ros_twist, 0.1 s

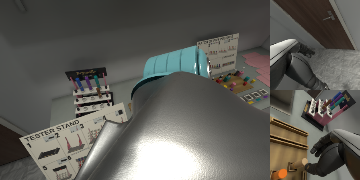R 71 -601 130, 1 -5 -100, 98 18 0, 29, tips 15 25 124, 21 68 125, 4 69 125. L 443 236 552, 0 0 -100, -100 0 0, 96, tips 15 12 123, 21 -106 124, 4 -106 125. Base. Head -71 50. Camera 47 -73 750, 21 -61 -76, -95 -32 0

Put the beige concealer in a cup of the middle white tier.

right_twist: {linear: {x: -0.003, y: -0.001, z: -0.030}, angular: {x: 0.00, y: 0.00, z: 0.00}}
right_gripper: {position: 0.029}
right_thumb: {thumb_x: 0.000, thumb_y: 0.000, thumb_z: 0.000}
right_index: {index_x: 0.000, index_y: 0.000, index_z: 0.000}
right_middle: {middle_x: 0.000, middle_y: 0.000, middle_z: 0.000}
left_twist: {linear: {x: 0.000, y: 0.000, z: 0.000}, angular: {x: 0.00, y: 0.00, z: 0.00}}
left_gripper: {position: 0.096}
left_thumb: {thumb_x: 0.000, thumb_y: 0.000, thumb_z: 0.000}
left_index: {index_x: 0.000, index_y: 0.000, index_z: 0.000}
left_middle: {middle_x: 0.000, middle_y: 0.000, middle_z: 0.000}
cmd_vel: {linear: {x: 0.000, y: 0.000}, angular: {z: 0.00}}
head: {pan: 0.00, tilt: 0.00}
